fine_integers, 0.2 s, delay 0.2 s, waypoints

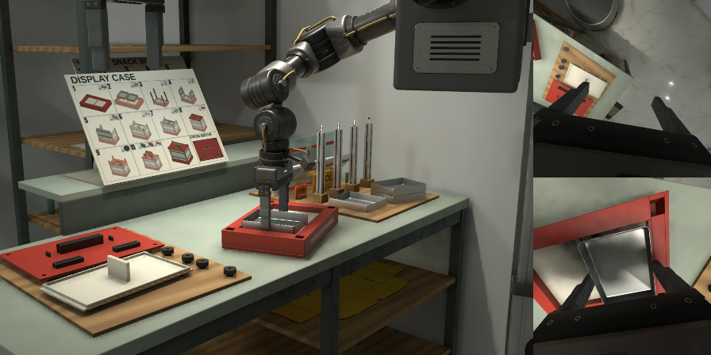R 442 -125 63, 0 0 -100, -2 100 0, 100. L 432 421 427, 0 0 -100, 0 100 0, 110. Base. Camera -50 1121 454, 37 -90 -22, -92 -38 0
44227,-12471,6304,-254,31400,-26,9950,43201,42110,42651,4,-31414,6,11000,0,0,0

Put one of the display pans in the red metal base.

44099,-12419,5617,-248,31423,-5,9382,43212,42015,42671,-2,-31415,-3,11000,29,0,4
